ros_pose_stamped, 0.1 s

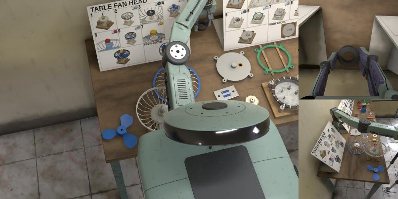R 874 -242 80, 0 0 -100, -1 100 0, 51. Base. Camera -211 231 1488, 47 -9 -88, -22 -97 -2
pose: {position: {x: 0.8738, y: -0.2425, z: 0.0801}, orientation: {x: 0.006, y: -1.000, z: 0.000, w: 0.001}}
gripper: {position: 0.0515}
base: {forward: 0.0000, left: 0.0000, turn_left: 0.000}

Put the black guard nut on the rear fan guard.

pose: {position: {x: 0.8686, y: -0.2435, z: 0.0821}, orientation: {x: 0.036, y: -0.999, z: 0.000, w: 0.001}}
gripper: {position: 0.0435}
base: {forward: 0.0001, left: 0.0000, turn_left: 0.000}
